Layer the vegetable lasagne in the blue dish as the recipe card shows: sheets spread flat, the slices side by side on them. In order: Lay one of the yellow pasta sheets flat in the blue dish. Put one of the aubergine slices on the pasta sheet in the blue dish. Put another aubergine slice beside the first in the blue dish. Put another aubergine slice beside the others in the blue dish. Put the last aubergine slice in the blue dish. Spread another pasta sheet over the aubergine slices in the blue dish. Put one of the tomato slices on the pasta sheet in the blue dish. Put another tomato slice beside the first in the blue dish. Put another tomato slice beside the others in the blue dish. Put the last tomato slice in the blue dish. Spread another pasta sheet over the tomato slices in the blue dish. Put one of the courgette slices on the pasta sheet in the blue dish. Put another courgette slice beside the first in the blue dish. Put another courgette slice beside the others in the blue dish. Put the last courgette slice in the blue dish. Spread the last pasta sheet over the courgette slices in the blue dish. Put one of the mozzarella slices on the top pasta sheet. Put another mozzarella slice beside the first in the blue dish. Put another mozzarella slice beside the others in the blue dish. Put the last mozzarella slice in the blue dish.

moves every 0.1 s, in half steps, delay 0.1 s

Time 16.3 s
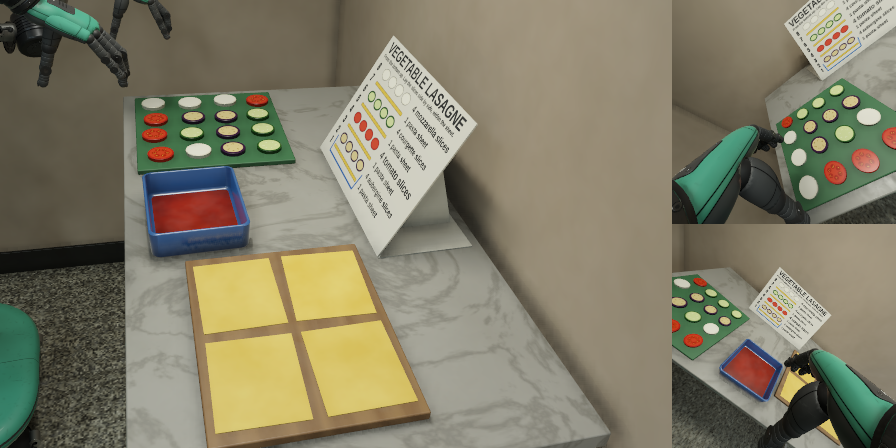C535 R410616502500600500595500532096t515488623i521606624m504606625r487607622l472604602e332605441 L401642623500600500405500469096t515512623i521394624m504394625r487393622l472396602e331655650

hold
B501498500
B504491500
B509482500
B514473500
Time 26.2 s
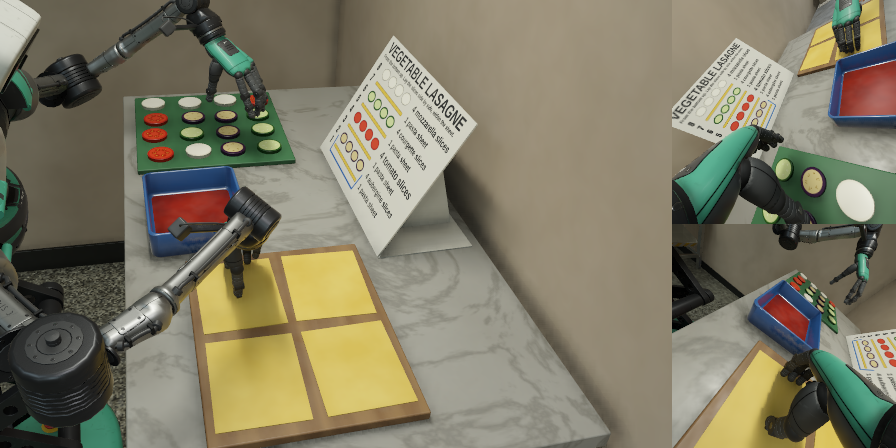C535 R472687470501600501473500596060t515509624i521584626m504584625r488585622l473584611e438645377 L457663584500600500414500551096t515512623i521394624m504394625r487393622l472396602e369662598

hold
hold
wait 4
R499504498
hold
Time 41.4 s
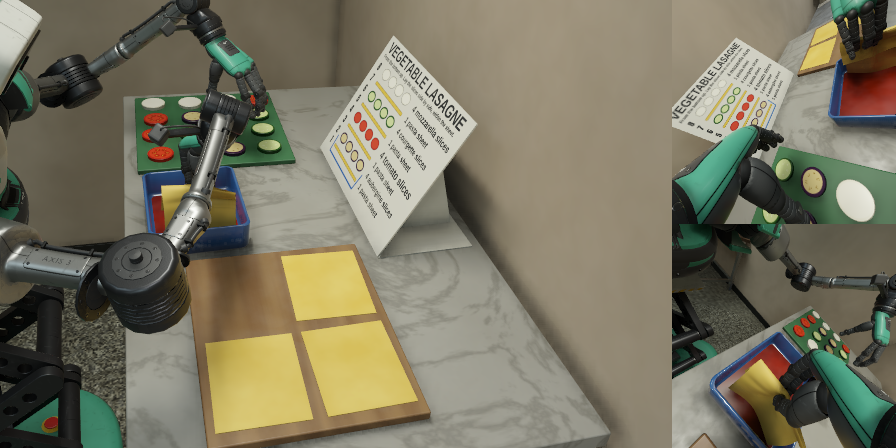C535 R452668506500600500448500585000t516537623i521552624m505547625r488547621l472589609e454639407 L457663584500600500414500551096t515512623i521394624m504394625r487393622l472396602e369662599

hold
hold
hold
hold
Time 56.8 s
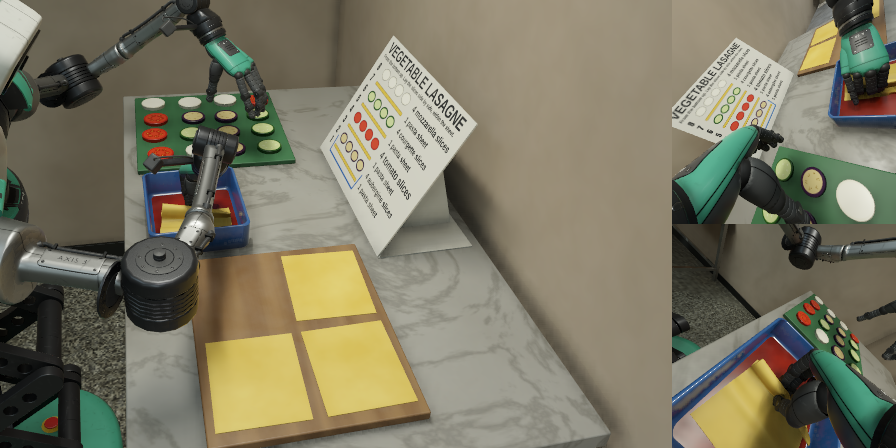C535 R447689520501600500456500590000t516537623i521552624m505547625r488547621l472589609e456647416 L457663584500600500414500551096t515512623i521394624m504394625r487393622l472396602e369662599

R495498515500506500500t499474502i500526502m499533502r499533501l500499500
R493498517500506500500t499469502i500529501m500529501r499526500
R492500518500508500500t499479501m500519499r501512499l501499500
R493502519500508500500t500492499m500516497r501504499l500502499
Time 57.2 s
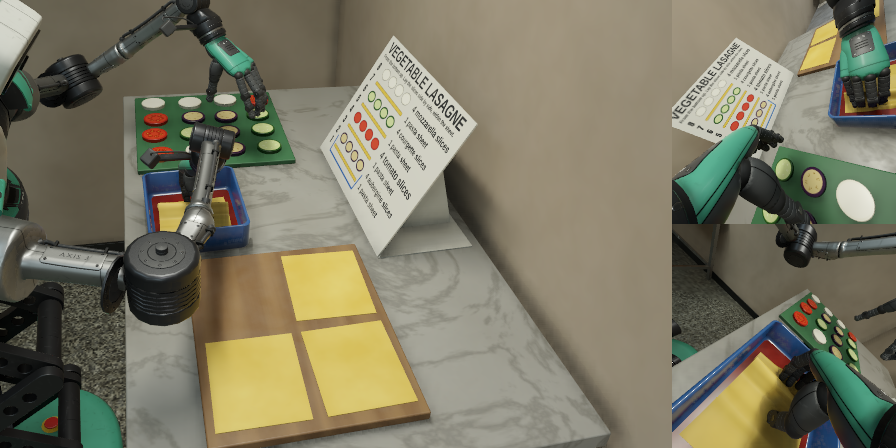C535 R446689524501600500461500592055t515510625i521582626m504579626r486580623l473584611e456646419 L457663584500600500414500551096t515512623i521394624m504394625r487393622l472396602e369662599

R493500517500506500500t500499500m500513498r501505498
R496500511500504500500m500506499
R497500505m500498501
Rm500495501
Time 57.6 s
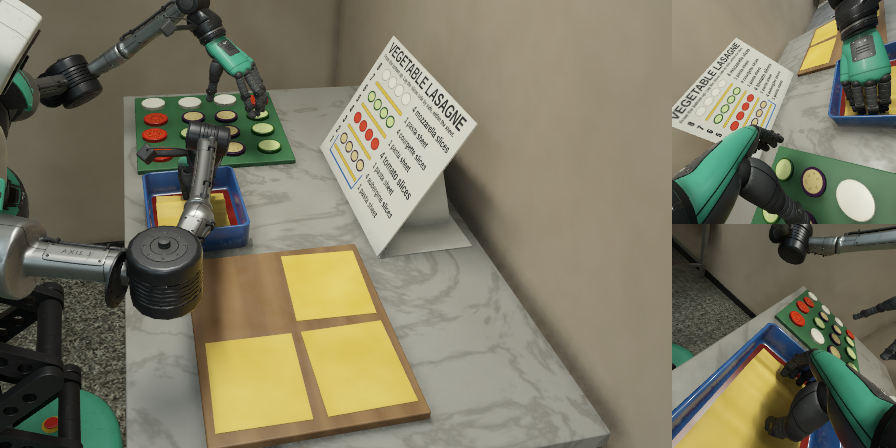C535 R445689526500600500464500593063t515509625i521584625m504589624r487585621l473584611e457646421 L457663584500600500414500551096t515512623i521394624m504394625r487393622l472396602e369662599

hold
hold
R500500497
R502500496m500499500
R502500493
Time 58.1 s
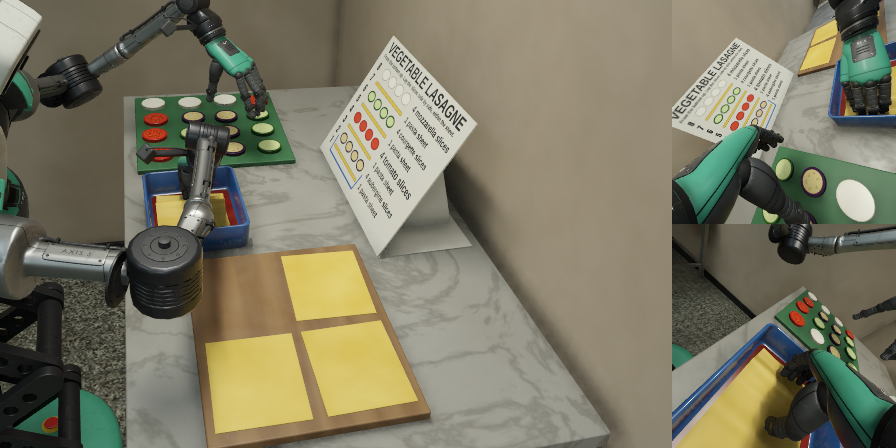C535 R445689526500600500464500593061t515509625i521584625m504586625r487585621l473584611e456646421 L457663584500600500414500551096t515512623i521394624m504394625r487393622l472396602e369662599

R503500492i500501500
R504500489m500499501
R505500488
R504500489m500498500
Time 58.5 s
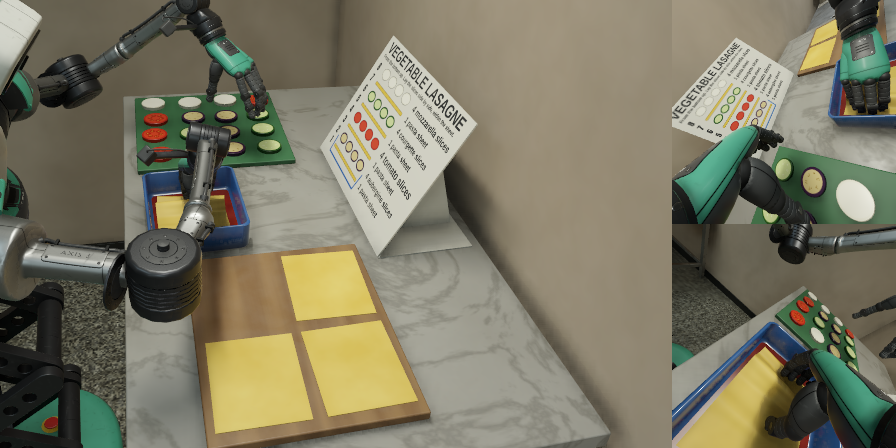C535 R446689525500600500464500593061t515509625i521585625m504585625r487585621l473584611e456646420 L457663584500600500414500551096t515512623i521394624m504394625r487393622l472396602e369662599

R504500489
R503500492
R505500493
hold
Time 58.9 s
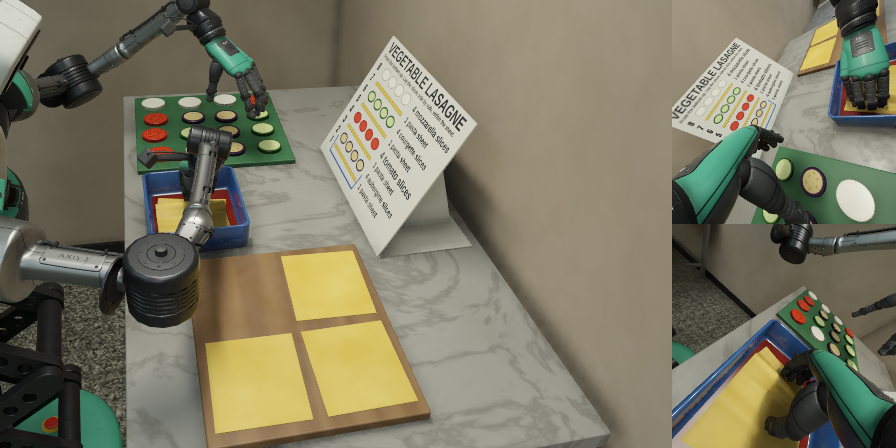C535 R446689522500600500464500593060t515509625i521585625m504584625r487585621l473584611e456646417 L457663584500600500414500551096t515512623i521394624m504394625r487393622l472396602e369662599

hold
Ri500499500
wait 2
Rm499500500
R500502500
R500504500
Ri500501500
R502504499
R502506499
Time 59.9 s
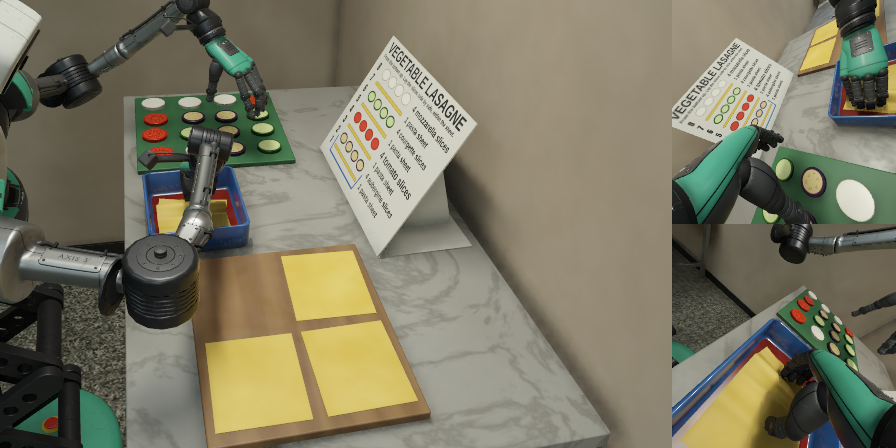C535 R447689522500600500464500593060t515509625i521584625m503584625r487585621l473584611e456647417 L457663584500600500414500551096t515512623i521394624m504394625r487393622l472396602e369662598

Rm500501501
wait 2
R500506500t499493499i501507500m501507500r500506500l500507498
R500506503t499486499i501514499m501515500r500511500l499512496
Rt499481499i500518499m501520500r500511500l500510496
R498504504t500485499i500515498m500518499r500508500l499508497
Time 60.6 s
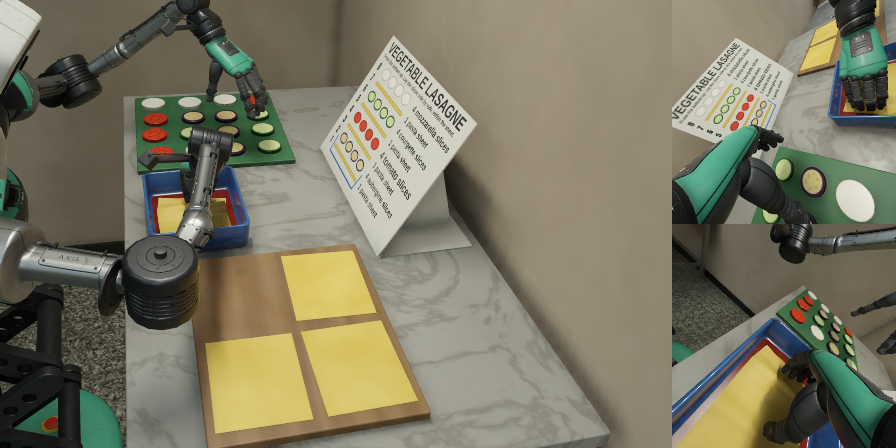C535 R447690522500600500464500593078t514500624i522594625m505592625r487594622l473593608e456647417 L457663584500600500414500551096t515512623i521394624m504394625r487393622l472396602e369662598

Rt501493499i500505499m500513499l499506498
R497504503t501502501i500497501m499504500r501500500l499504498
R498504501t501511502i499492502m499494501r500496500l500499501
R498504501t501520503i499489502m500489501
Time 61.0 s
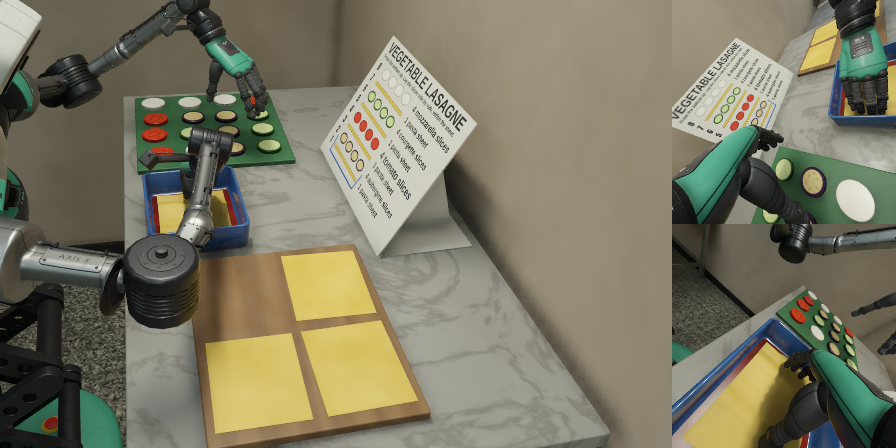C535 R447690523500600500464500593096t515490624i521602625m504605624r488598621l473596606e456647418 L457663584500600500414500551096t515512623i521394624m504394625r487393622l472396602e369662598

Rt501527503i499486502m500488501r500497500
Rt500521502r500498500l500499500
Rt500510500i500495500m500496500r500497500l500498501
Rt500500499i501500500m500499500r500497500l500498501
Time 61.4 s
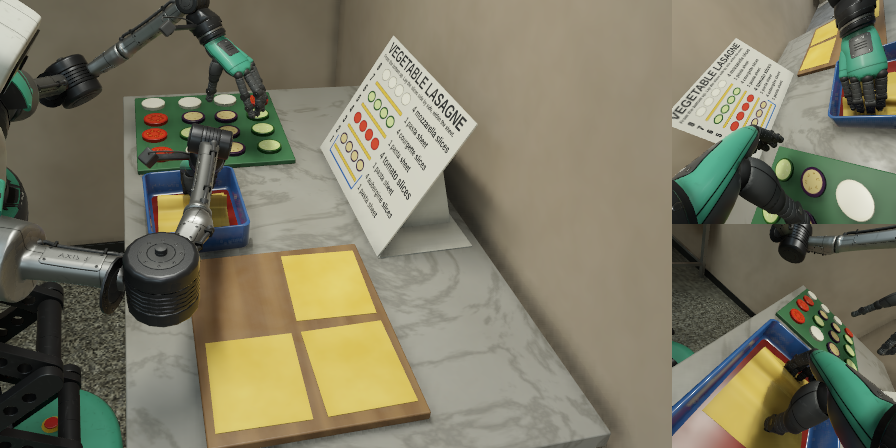C535 R447689523501600500464501593067t515510627i520590627m504593625r487594621l473594607e456647418 L457663584500600500414500551096t515512623i521394624m504394625r487393622l472396602e369662599

Rt500496499r500497500l500498501
Rt500495499i500501499r500496500l500497501
R499502498t500495499i500502499l500497501
R499496498t500495499m500499500
Ri500501500r500498500l500498501
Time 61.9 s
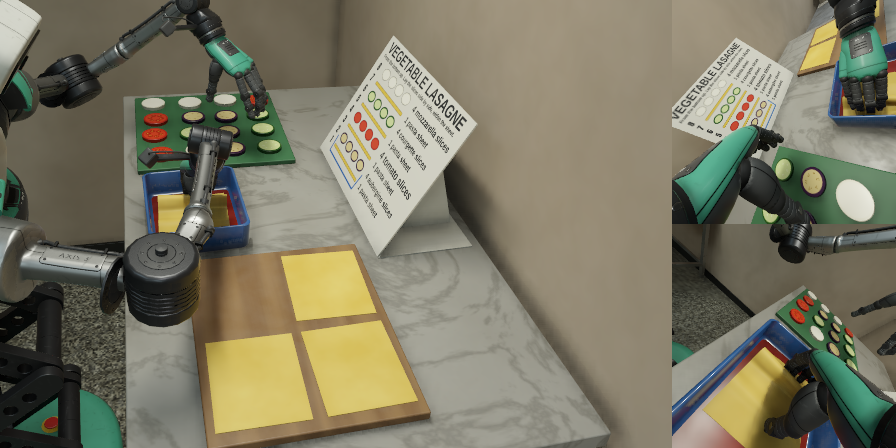C535 R447689523501600500464500593070t515506625i521590626m504592625r487589621l472591609e456647418 L457663584500600500414500551096t515512623i521394624m504394625r487393622l472396602e369662599

hold
R499498498t500493500i500506500m500506500r500510500l500508497
Rt500492500i500507500m500507500
R500500500r500509500l500508497
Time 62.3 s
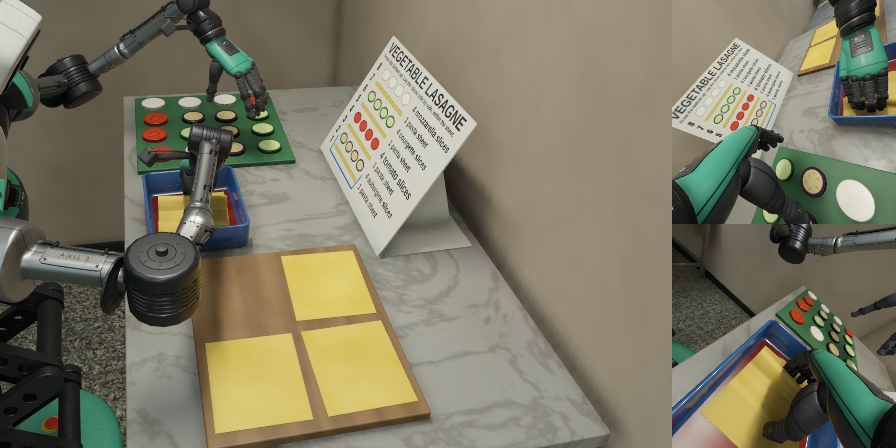C535 R446689523500600500464500593081t515499625i521595626m504595625r487593622l472594608e456646418 L457663584500600500414500551096t515512623i521394624m504394625r487393622l472396602e369662599

hold
Rl500502499
hold
Rm500499500r500499500l500499501
Rt500505500i500494500m500493500r500494500l500493503
R498500501500502500500t500511500i500489500m500488500r500488500l500490503
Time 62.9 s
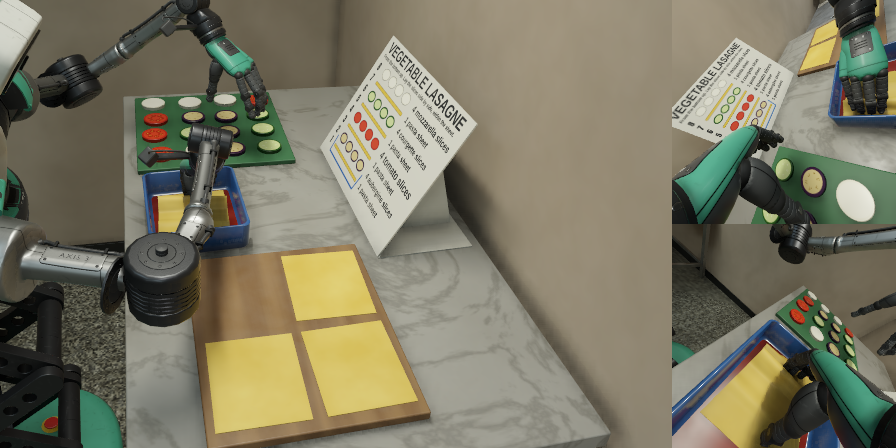C535 R447689523500600500464500593088t515495625i521598626m504598625r487598622l472597606e456646418 L457663584500600500414500551096t515512623i521394624m504394625r487393622l472396602e369662599

R497498505i500490500m500488500r500488500l500491502
R495498510500504500500t500509500i500490500m500488500r500488500l500493501
R495498512501506502500t500509500i500490500m500495500r500495500l500494500
R495500515503506500500t500509500i500496500m500495500r500495500
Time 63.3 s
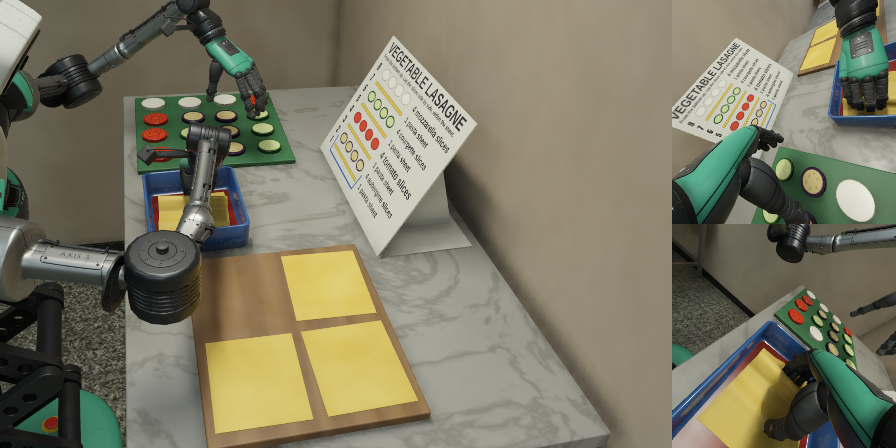C535 R446689524500600500466500594061t515507625i521584626m504582625r487583622l472585609e456646419 L457663584500600500414500551096t515512623i521394624m504394625r487393622l472396602e369662599

R495500515503506500500t500502500i500496500
R495498515t500502500
R496498511500504500500t501505499i500496499m500498499r500495500l500495500
R497498508t501517498i500491499m500495499r500494500
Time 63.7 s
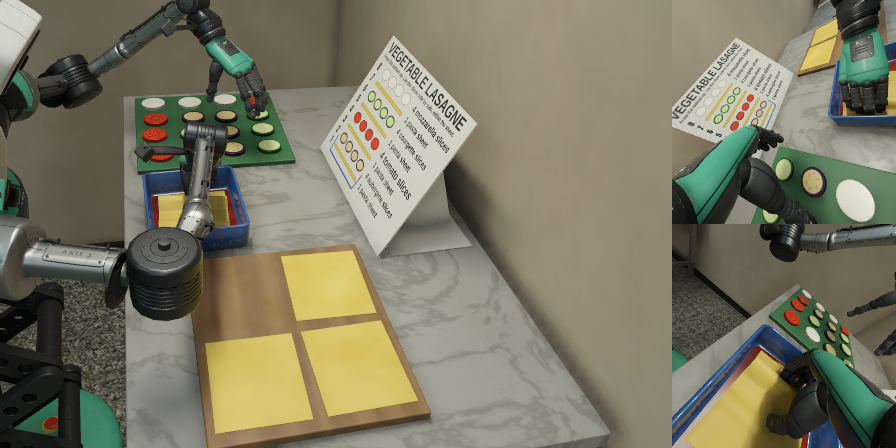C535 R445689527500600501469499595051t515513625i521579626m504579625r487580622l473581609e456646421 L457663584500600500414500551096t515512623i521394624m504394625r487393622l472396602e369662599

R497500503500502500500t500501500i500501500m500500501r500497500l500498500
Rt500495500m500502500r500504500l500504500
Rm500502500
Rm500501500r500503500
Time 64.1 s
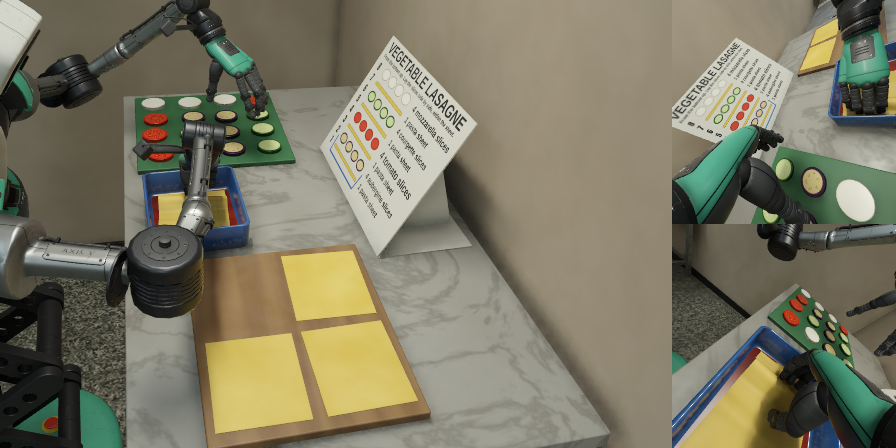C535 R445689528500600501470499595047t515517624i521578625m504579625r487578622l472580609e457646422 L457663584500600500414500551096t515512623i521394624m504394625r487393622l472396602e369662599

Rt500499500
hold
R500500500
R500502500
R500504500
hold
R499502498
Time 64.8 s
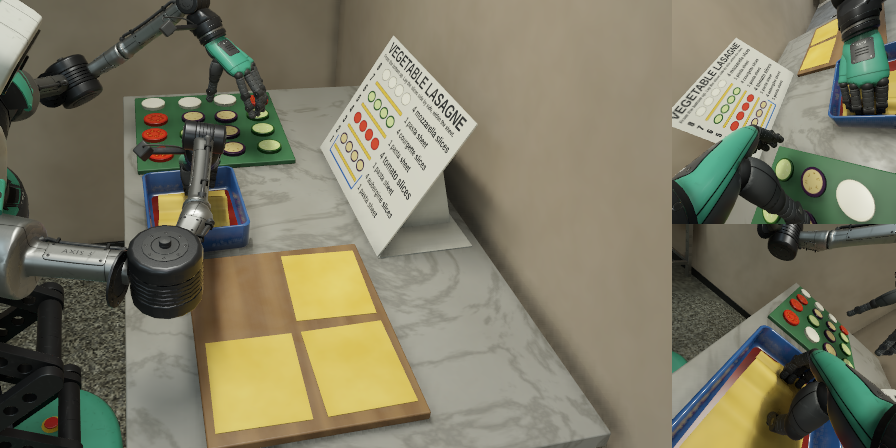C535 R445689528500600501470499595050t515514624i521579625m504579625r487579622l472582609e457646422 L457663584500600500414500551096t515512623i521394624m504394625r487393622l472396602e369662599

R499504498
hold
R500500500
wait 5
R500500500501500502500
R500500500503500500500
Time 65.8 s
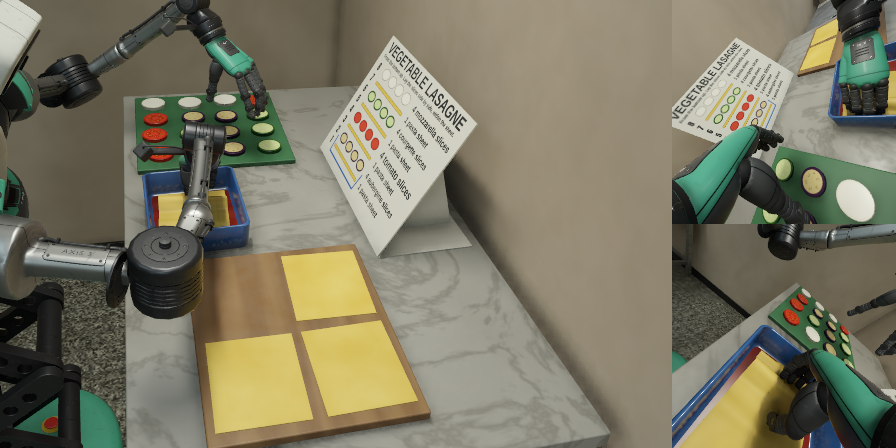C535 R445689528500600501470499595050t515514624i521579625m504579625r487579622l472582609e456647422 L457663584500600500414500551096t515512623i521394624m504394625r487393622l472396602e369662599

R502500496503500500500
R502500493
R504500489t499500501
R504500486
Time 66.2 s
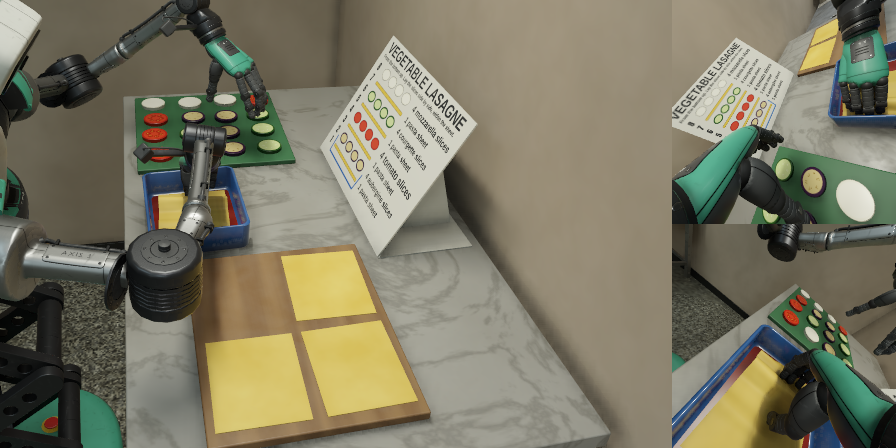C535 R445689528500600502470498595049t515515624i521579625m504579625r487579622l472582609e456647420 L457663584500600500414500551096t515512623i521394624m504394625r487393622l472396602e369662599

R505502485
R505504485
R505504485t500498500
R508504482t500497500
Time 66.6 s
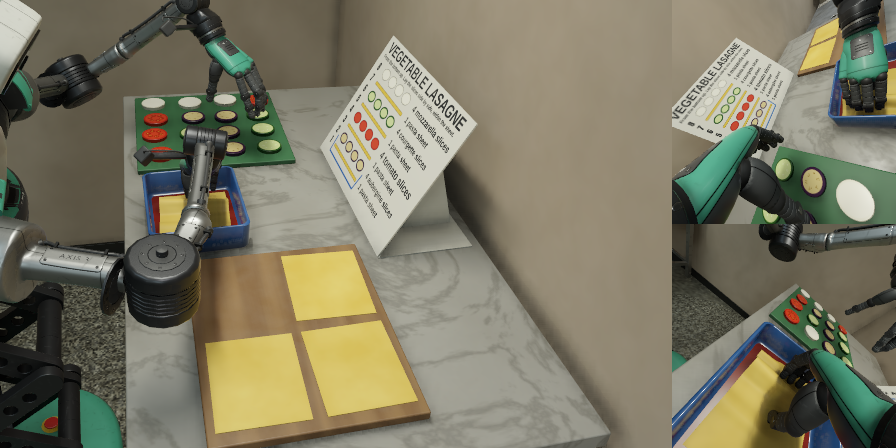C535 R446689525500600502470498595047t515517625i521579625m504579625r487579622l472582609e456647418 L457663584500600500414500551096t515512623i521394624m504394625r487393622l472396602e369662599

R508504482t500496500
R508504482t500495500
R507504486
R505504490t500495500
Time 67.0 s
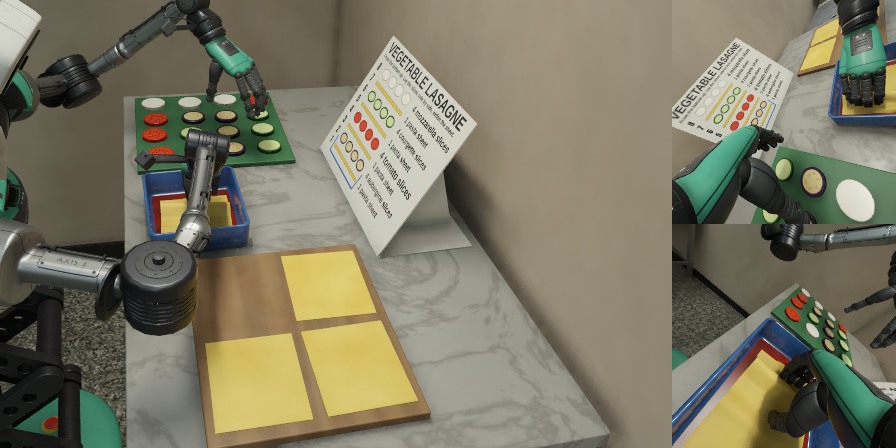C535 R447689522500600502470498595048t515517625i521579625m504579625r487579622l472582609e456648415 L457663584500600500414500551096t515512623i521394624m504394625r487393622l472396602e369662599

R503502495
R502502496
hold
Rt501497499
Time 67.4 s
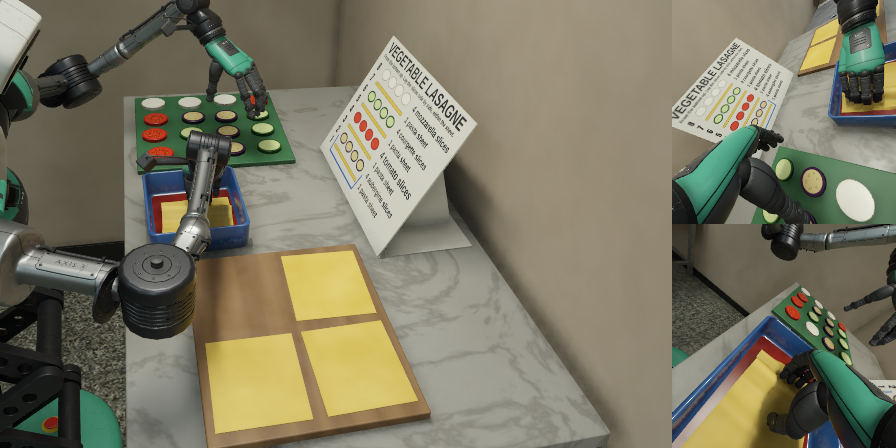C535 R448689520500600502470498595050t514514625i521579625m504579625r487579622l472582609e456648414 L457663584500600500414500551096t515512623i521394624m504394625r487393622l472396602e369662599

hold
hold
Rt501499500
hold
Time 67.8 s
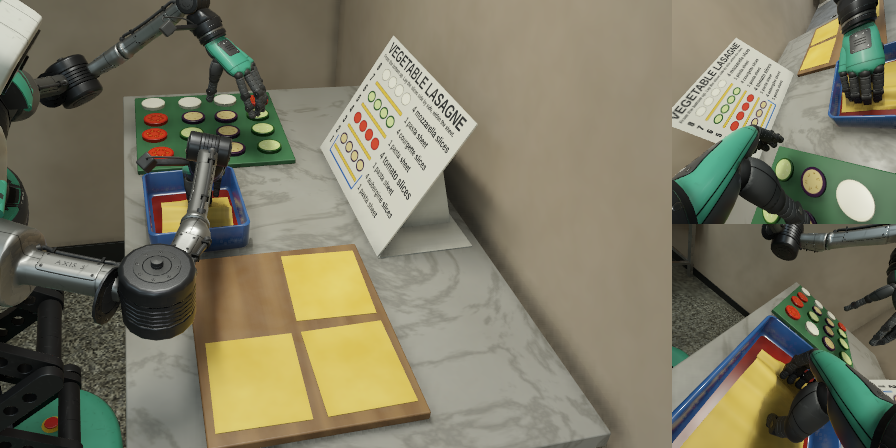C535 R448689520500600502470498595052t515512624i521579625m504579625r487579622l472582609e455648413 L457663584500600500414500551096t515512623i521394624m504394625r487393622l472396602e369662598

Rt501501501
R498502501497500500500
hold
Rt501501501
Rt501502500
hold
Rt501503500
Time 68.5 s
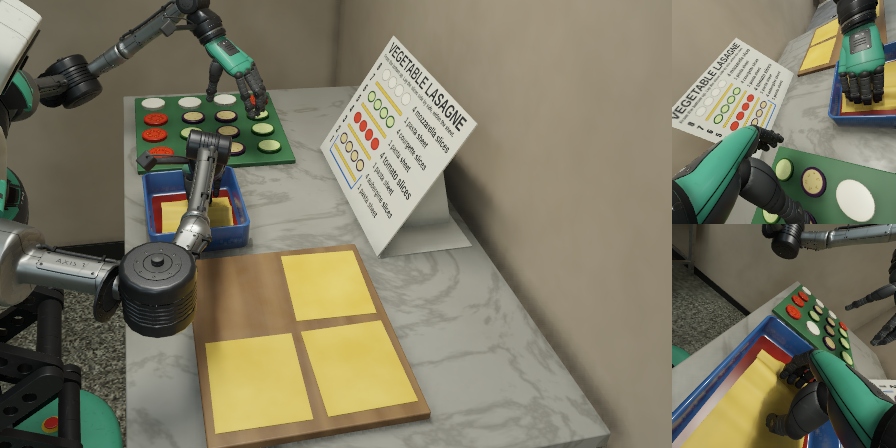C535 R448689520500600501470499595051t515513624i521579625m504579625r487579622l472582609e456647414 L457663584500600500414500551096t515512623i521394624m504394625r487393622l472396602e369662598

Ri500510500m500509500r500510500
Ri500506501m500512501r501512500
Ri500505501m500512501r501512500
Ri500502501m500512500r500511499
Ri500504500m500512500r500509499
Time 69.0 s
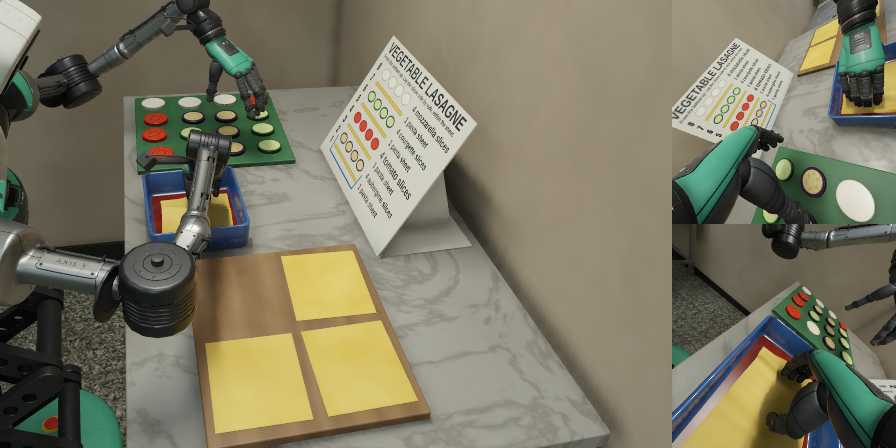C535 R448689520500600501470499595059t515514625i521587626m504590626r488592622l472582609e456647414 L457663584500600500414500551096t515512623i521394624m504394625r487393622l472396602e369662598

Ri500504500m500512499r500507500
Ri500504500m500510499r500504500
Rr500503500
Ri500503500r500504500
